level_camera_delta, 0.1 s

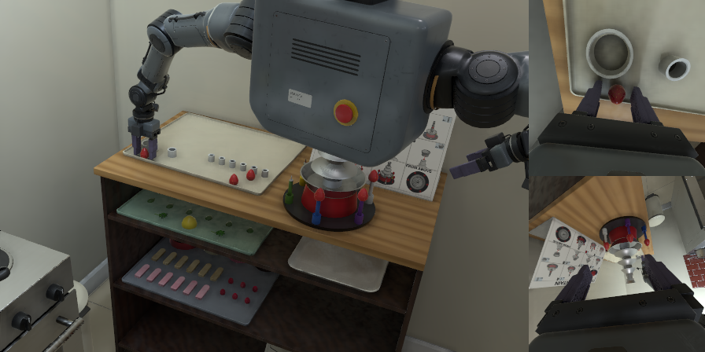R 542 591 1178, -58 64 50, -65 0 -76, 94. L -341 840 1613, 0 100 -1, 91 0 -42, 52. Base. Camera 861, 4 49 87, 100 -7 0

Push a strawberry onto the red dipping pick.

R500500500 L500501500500500500494 B500500500
